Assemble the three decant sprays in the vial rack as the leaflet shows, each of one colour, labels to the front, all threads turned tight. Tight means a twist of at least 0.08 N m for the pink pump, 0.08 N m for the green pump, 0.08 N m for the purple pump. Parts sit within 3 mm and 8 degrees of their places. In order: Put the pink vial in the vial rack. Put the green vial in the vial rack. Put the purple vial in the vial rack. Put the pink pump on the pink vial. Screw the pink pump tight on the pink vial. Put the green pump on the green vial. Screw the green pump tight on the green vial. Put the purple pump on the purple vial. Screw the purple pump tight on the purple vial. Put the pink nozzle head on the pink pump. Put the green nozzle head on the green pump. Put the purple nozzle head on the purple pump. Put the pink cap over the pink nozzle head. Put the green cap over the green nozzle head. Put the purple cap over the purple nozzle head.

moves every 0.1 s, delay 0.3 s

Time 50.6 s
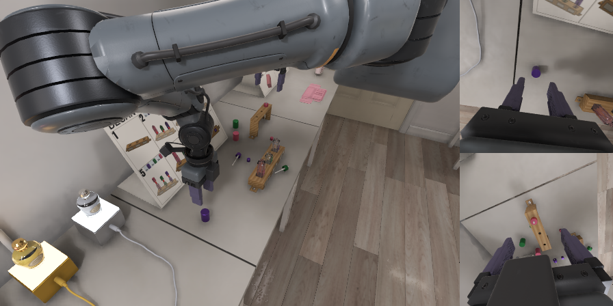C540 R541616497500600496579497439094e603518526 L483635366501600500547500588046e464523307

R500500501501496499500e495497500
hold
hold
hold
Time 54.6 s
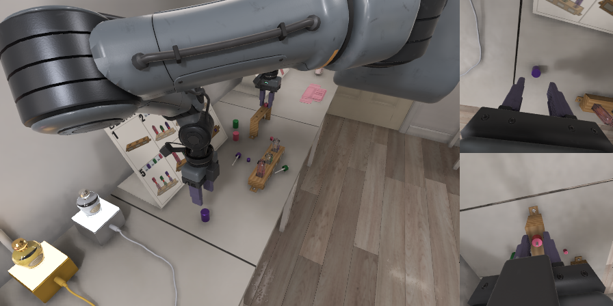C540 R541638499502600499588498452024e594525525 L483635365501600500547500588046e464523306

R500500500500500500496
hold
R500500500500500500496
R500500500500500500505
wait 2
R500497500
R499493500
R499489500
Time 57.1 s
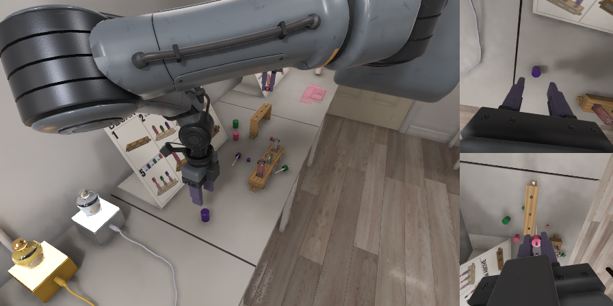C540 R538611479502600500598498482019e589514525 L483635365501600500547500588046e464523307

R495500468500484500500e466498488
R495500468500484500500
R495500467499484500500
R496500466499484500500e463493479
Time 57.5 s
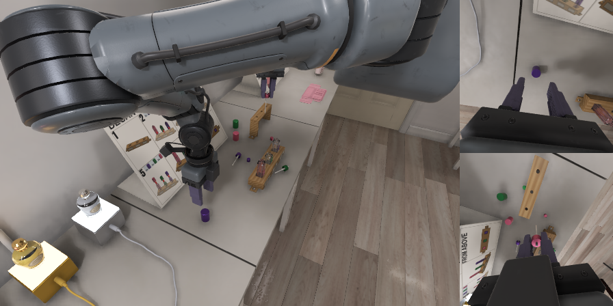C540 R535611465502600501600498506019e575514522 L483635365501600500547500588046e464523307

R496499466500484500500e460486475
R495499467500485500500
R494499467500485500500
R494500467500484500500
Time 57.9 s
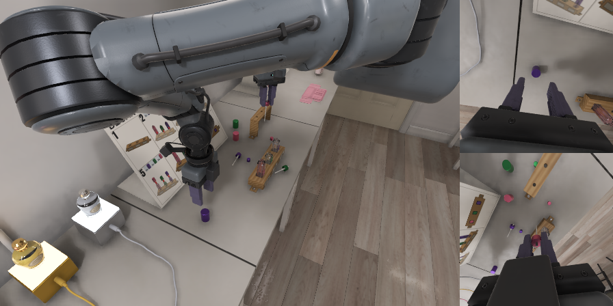C540 R533611450501600501595498531019e559513514 L483635365501600500547500588046e464523306

R494500467499484500500
R495499467499484500500
R496498467500484500500
R495499467500485500500e474488464
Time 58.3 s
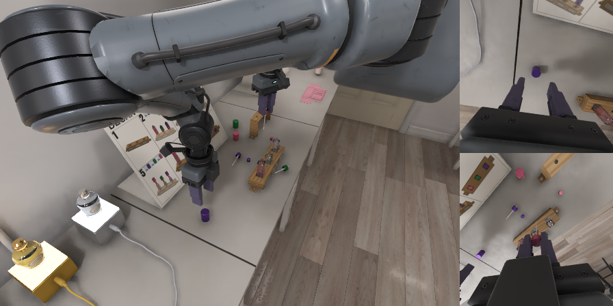C540 R531610436501600501585498553019e544512503 L483635365501600500547500588046e464523307

R495500468500485500500e476484463
R495499468500484500500
R496499468500485500500
R496502471500487500500
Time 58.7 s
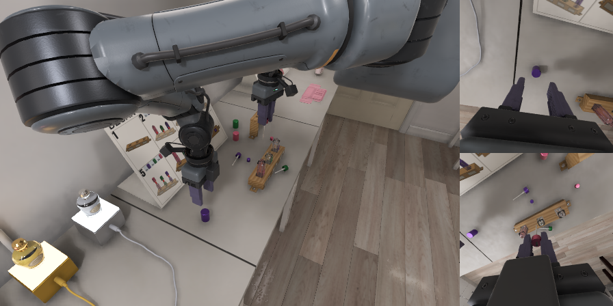C540 R529610421501600502570498572019e532510489 L483635365501600499547500588046e464523307

R497506477499489500500
R498510486499493500500
R499512493500497500500
R500511497
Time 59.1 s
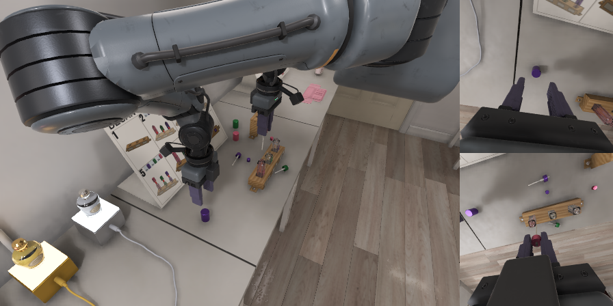C540 R527611408501600502552498585019e524509474 L483635365501600499547500588046e464523307

R500509500
R500505501
R500501500
hold
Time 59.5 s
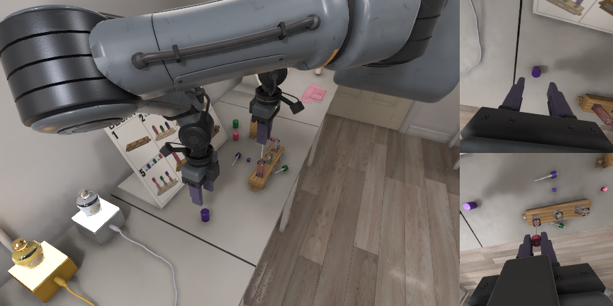C540 R526615405501600502548498587019e522512470 L483635365501600500547500588046e464523307

hold
R500503500
R500506500
R500511500
R500515501
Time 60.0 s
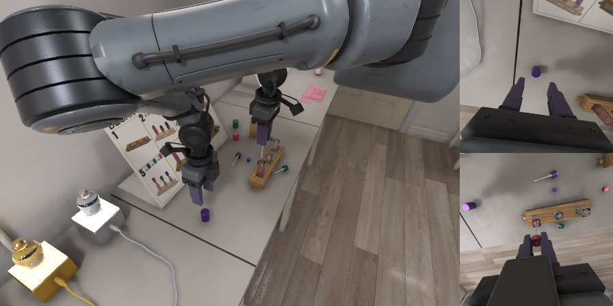C540 R526616405501600502549498587019e522513470 L483635365501600500547500588046e464523306

R500517501
R499517501
R500517500
R501516500
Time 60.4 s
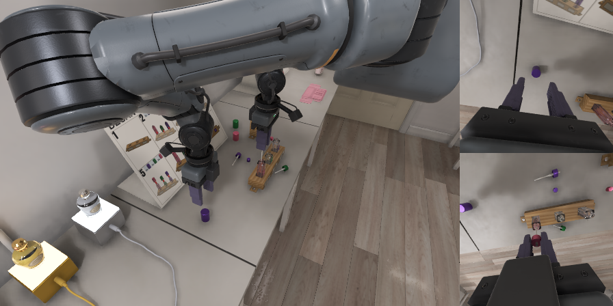C540 R526622405501600502549498587019e522516469 L483635365501600500547500588046e464523306

R501516501
R500515500
R500512500
R500508499
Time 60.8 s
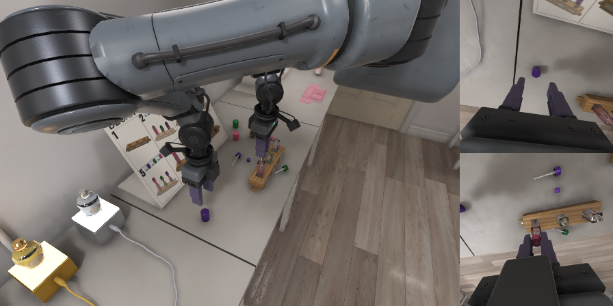C540 R527629405501600502548498587019e522522468 L483635365501600500547500588046e464523306

R500504500
hold
R500500500
hold
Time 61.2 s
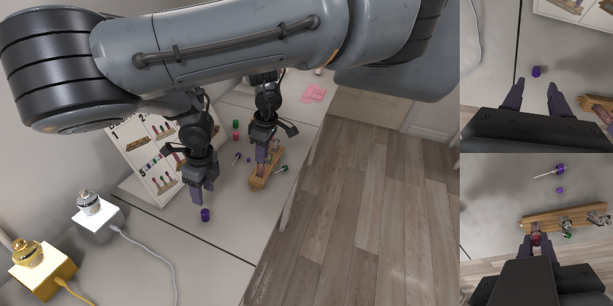C540 R526634405501600502549498587019e522525468 L483635365501600500547500588046e464523306

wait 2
R501501500
R501502500
R501502500
R500502500
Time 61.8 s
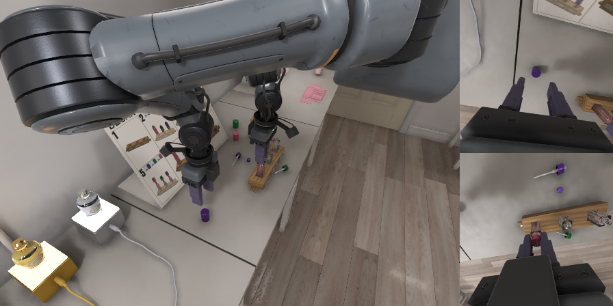C540 R526634405501600502549498587019e522525468 L483635365501600500547500588046e464523306

R500503500
R500503500
R500504500
R501505500
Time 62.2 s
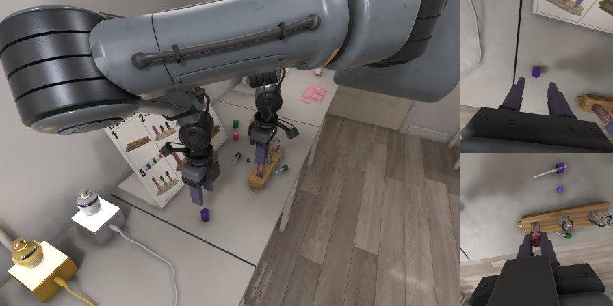C540 R527635405501600502549498587019e522526467 L483635365501600500547500588046e464523306

R501505500
hold
hold
hold
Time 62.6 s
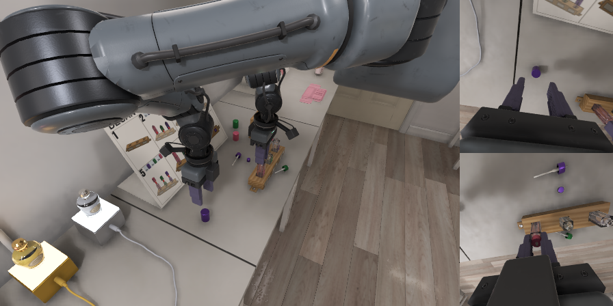C540 R527635405500600501549499587020e522526467 L483635366501600500547500588046e464523306

hold
hold
R500501500500522500507
R500501500500544500500
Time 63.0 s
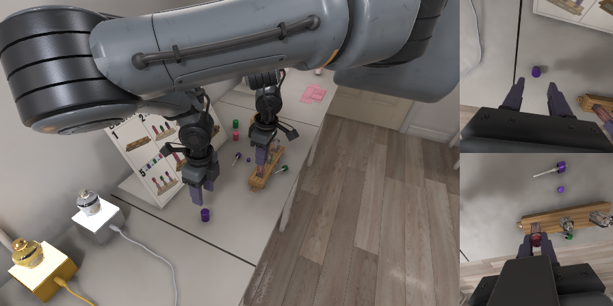C540 R527636405501600502549498587019e522527467 L483635365501600500547500588046e464523306

R500501500500551500500
R500501500500552500500
R500501500500553500500
R500501500500553500500
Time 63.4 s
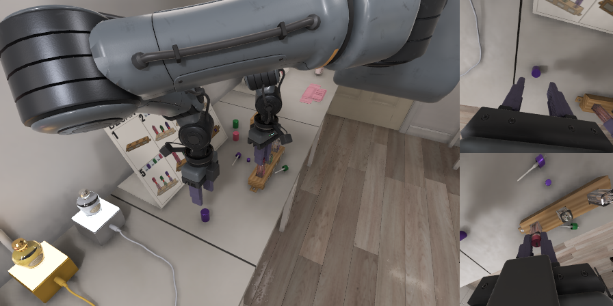C540 R527636405501600501580498560019e524530469 L483635366501600500547500588046e464523306

R500500500500552500500
R500500500500552500500e501502500
R499500500500552500500
R499500500500552500500e500500500
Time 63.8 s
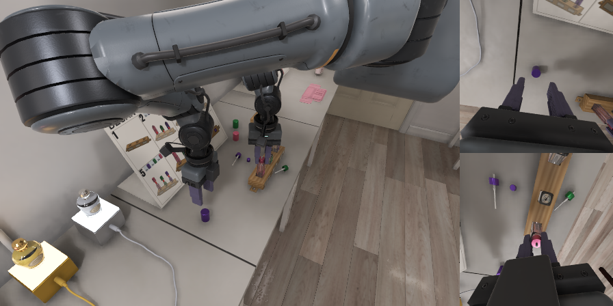C540 R527636405502600500599498484019e527537472 L483635365501600500547500588046e464523306

R500500501501552501500e499499499
R500500501501552500500e500501500
R500500500500552500500e499498499
R500500501500548500500
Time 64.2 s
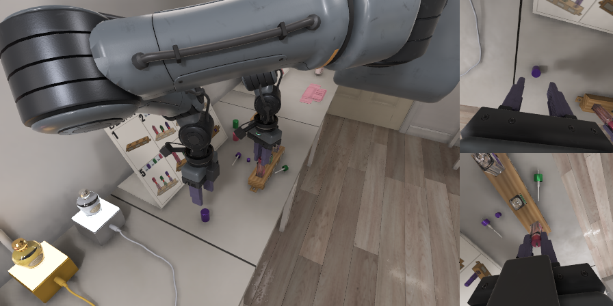C540 R526636404502600498557498418020e527539473 L483635365501600500547500588046e464523306

R500500500501530500500
hold
hold
R500500501500500500500
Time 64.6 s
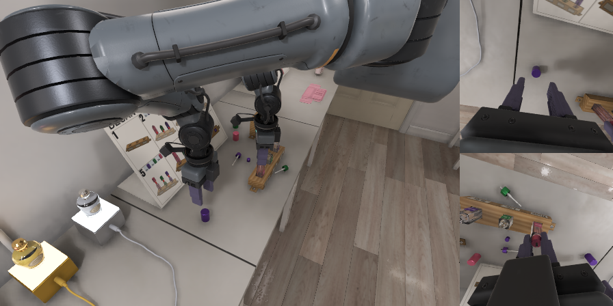C540 R526636405500600498488498401020e528539473 L483635365501600500547500588046e464523306

hold
R500500500500504500500
R500501500500522500500e497494498
R500501500500542500500e498496499
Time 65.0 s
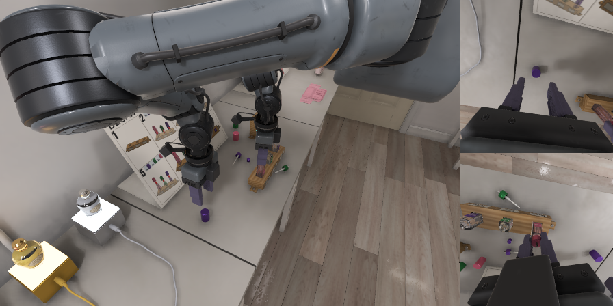C540 R526636405500600498485498401019e528540473 L483635365501600500547500588046e464523306

R500501501500550500500e500499500
R500501500500551500500e500500500
R500501500500552500500e499498499
R500501500500553500500e499499499
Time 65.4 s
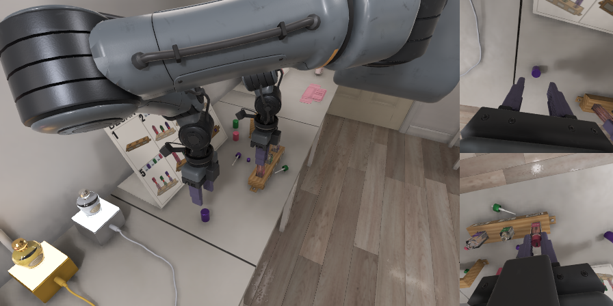C540 R526636405499600498445498417020e527539472 L483635365501600500547500588046e464523306

R500500501500552500500e501502501
R500500501500552500500e500500500
R500500500500552500500
R500500500500552500500e499498499
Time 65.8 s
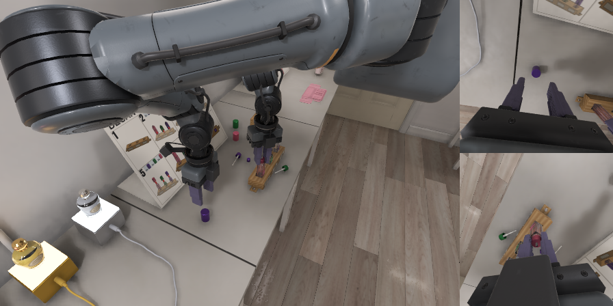C540 R526637405498600499402498482019e527538472 L483635365501600500547500588046e464523307

R500500500500552500500
R500500500500552500500e500500499
R500501500500552500500e499498499
R500500500500548500500
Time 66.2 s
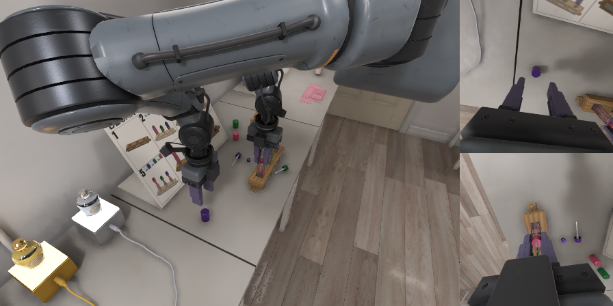C540 R526637406498600501418498557020e527539472 L483635365501600500547500588046e464523306

R500500501500530500500
R500500500500510500500
R500500500
hold
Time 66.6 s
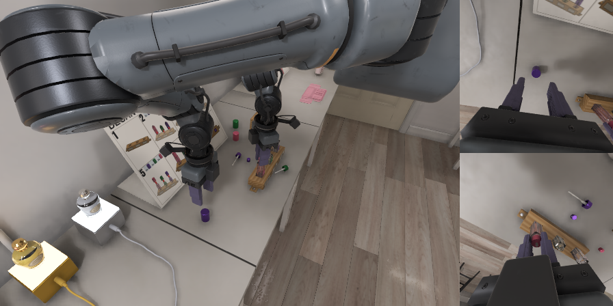C540 R527637405499600502477498597020e528540473 L483635365501600500547500588046e464523307

R500500500500500500515
R500500500500500500510
hold
hold
hold
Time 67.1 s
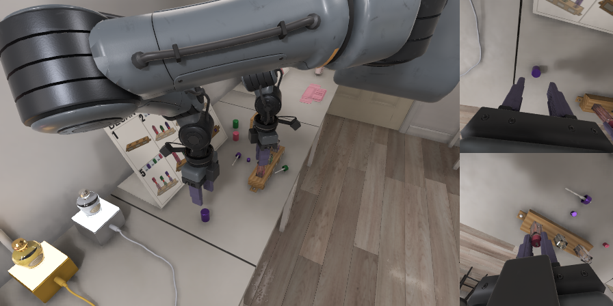C540 R527637405499600502481498598019e528541473 L483635365501600500547500588046e464523307

hold
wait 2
R500500500500478500500e496492498
R500500501500456500500
R499500501500449500500
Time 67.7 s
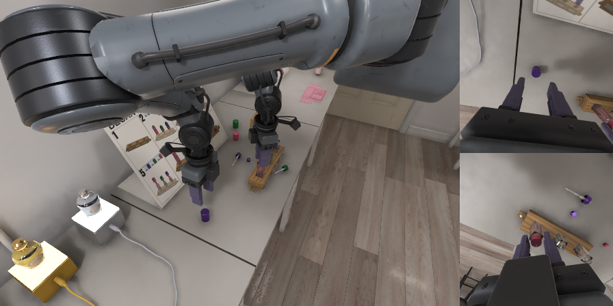C540 R527637405499600502481498598029e528541473 L483635365501600500547500588046e464523307

R500500500500448500500e493484493
R500500500500448500500
R500499499500448500500e493483491
R500500500500448500500
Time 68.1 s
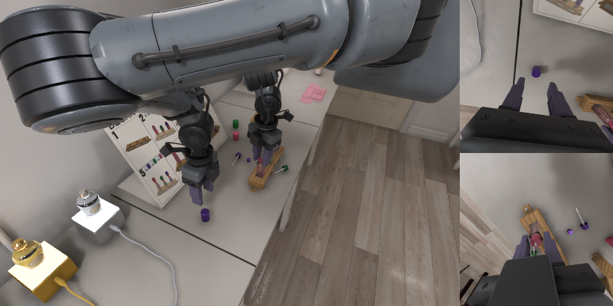C540 R526637406498600501427498568029e526537472 L483635365501600500547500588046e464523306

R500500500500448500500e493481489
R500500500500448500500
R500499500500448500500
R500499501500448500500e499495499
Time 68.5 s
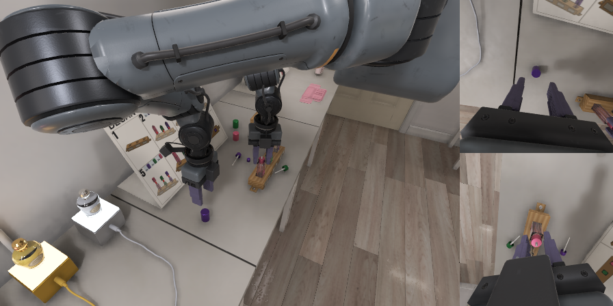C540 R526637405498600499400498495029e523529468 L483635365501600500547500588046e464523307

R500500501500448500500e500499501
R501501501500448500500e501503501
R500500500500448500500e500500499
R500500500500449500500e500500500
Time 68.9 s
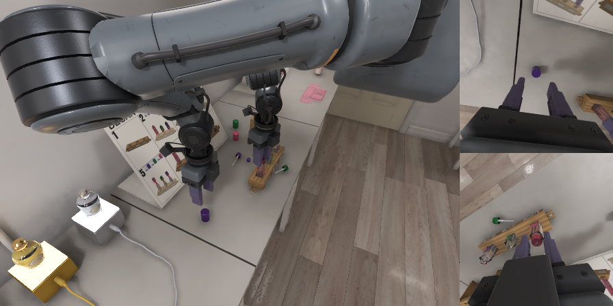C540 R526637405499600498434498425029e521523465 L483635365501600500547500588046e464523306

R500500500500448500500e501504501
R500500500500448500500e500500500
R500500499500448500500e500501500
R500500499500448500500e499498499
